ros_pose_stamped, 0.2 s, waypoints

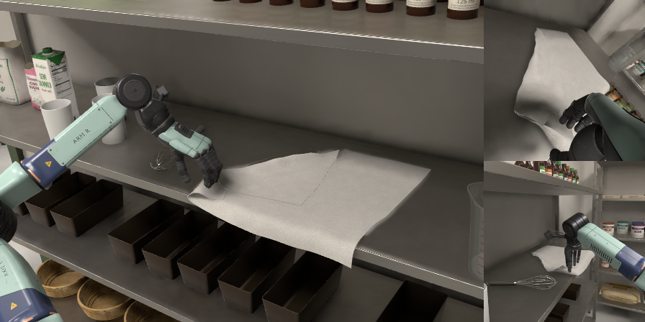R 293 432 41, 1 0 -100, 93 -37 1, 40, tips 15 19 125, 21 74 126, 4 74 125, -12 75 121, -28 77 109. Camera 245 -662 640, 12 88 -46, 98 -17 -8
pose: {position: {x: 0.2930, y: 0.4318, z: 0.0407}, orientation: {x: 0.826, y: 0.563, z: 0.004, w: 0.005}}
gripper: {position: 0.0397}
thumb: {thumb_x: 0.0147, thumb_y: 0.0194, thumb_z: 0.1245}
index: {index_x: 0.0207, index_y: 0.0740, index_z: 0.1256}
middle: {middle_x: 0.0042, middle_y: 0.0744, middle_z: 0.1251}
ring: {ring_x: -0.0124, ring_y: 0.0750, ring_z: 0.1215}
little: {little_x: -0.0276, little_y: 0.0768, little_z: 0.1091}

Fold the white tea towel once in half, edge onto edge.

pose: {position: {x: 0.2929, y: 0.4317, z: 0.0227}, orientation: {x: 0.834, y: 0.551, z: -0.001, w: 0.005}}
thumb: {thumb_x: 0.0145, thumb_y: 0.0196, thumb_z: 0.1244}
index: {index_x: 0.0206, index_y: 0.0742, index_z: 0.1256}
middle: {middle_x: 0.0042, middle_y: 0.0743, middle_z: 0.1251}
ring: {ring_x: -0.0125, ring_y: 0.0745, ring_z: 0.1214}
little: {little_x: -0.0276, little_y: 0.0774, little_z: 0.1089}
